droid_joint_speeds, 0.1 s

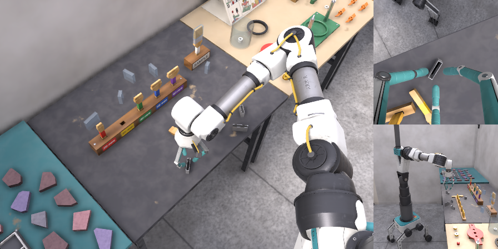R joints 53 91 -74 137 74 -75 49, 354 -400 71, 0 1 -100, 100 -1 0, 34, tips 0 -23 200, 21 12 199, -21 12 199. Torso joints 368. Base. Camera 307 160 1188, 5 -53 -84, -100 -10 0

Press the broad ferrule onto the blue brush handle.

[-0.12, -0.10, -0.09, -0.12, -0.18, 0.13, 0.02, 0.80, 0.000, 0.000, 0.000, 0.000, 0.000, 0.000, 0.000, 0.000, 0.000, 0.000, 0.000, 0.000, 0.00]
